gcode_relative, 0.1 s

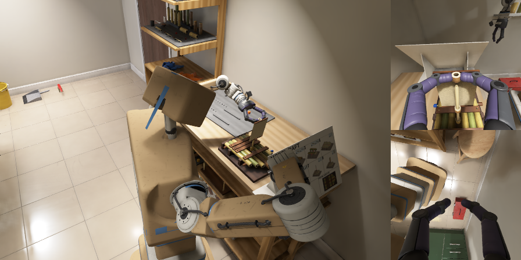R 311 -293 192, -4 -6 -100, 37 -93 4, 20, tips 0 -18 146, 0 18 147. L 509 211 270, 25 -94 -25, -97 -26 0, 10, tips 0 14 129, 0 -12 129. Base. Camera -109 -703 1010, 24 76 -60, 96 -29 1

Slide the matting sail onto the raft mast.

T2 G91 G1 X-1.0 Y2.4 Z-2.3 A-1.2 B-0.2 C-0.3 S0.0
